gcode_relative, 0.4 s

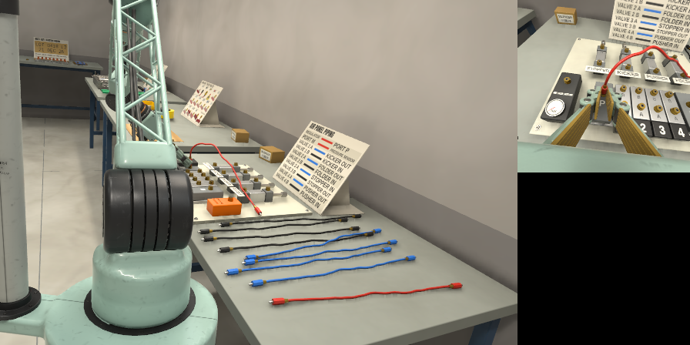R 922 101 83, 34 -64 -69, -89 -46 0, 13. Base. Camera -617 -176 534, 96 -1 -29, 3 -99 13

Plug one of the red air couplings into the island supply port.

G91 G1 X0.0 Y0.0 Z0.0 A0.0 B0.0 C0.0 S25.5
